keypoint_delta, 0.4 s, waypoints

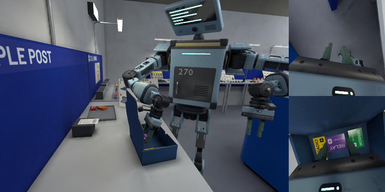R 18 398 668, -36 93 -12, -31 0 95, 55. L 529 321 599, -12 96 -24, -91 0 42, 30. Base. Camera 460, 1 25 97, 100 -3 0

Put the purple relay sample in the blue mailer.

R500537501498500503501500495 L500500500 B500500500
